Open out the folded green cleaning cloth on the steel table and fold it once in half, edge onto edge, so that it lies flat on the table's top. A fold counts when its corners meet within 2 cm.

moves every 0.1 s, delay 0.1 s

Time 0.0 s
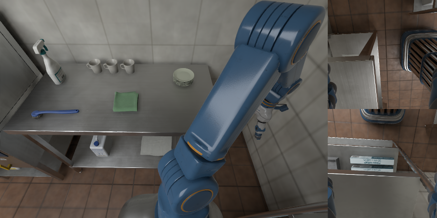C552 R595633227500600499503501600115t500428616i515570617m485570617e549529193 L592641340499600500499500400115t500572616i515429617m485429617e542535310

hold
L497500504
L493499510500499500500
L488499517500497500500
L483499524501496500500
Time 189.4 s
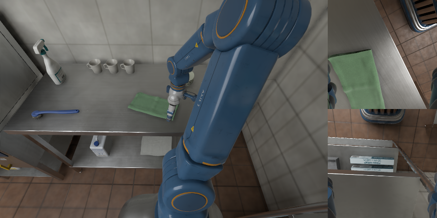C552 R595633227500600499503501600115t500428616i515570617m485570617e549529193 L510637358499600500457500410115t500572616i515429617m485429617e530528307

hold
hold
hold
hold
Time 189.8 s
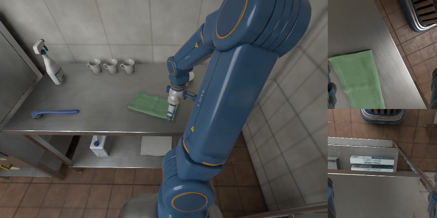C552 R595633227500600499503501600115t500428616i515570617m485570617e549529193 L510637358499600500457500410115t500572616i515429617m485429617e530528307

hold
hold
hold
hold
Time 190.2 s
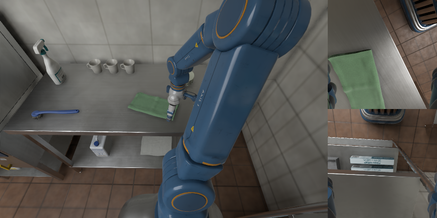C552 R595633227500600499503501600115t500428616i515570617m485570617e549529193 L510637358499600500457500410115t500572616i515429617m485429617e530528307

done
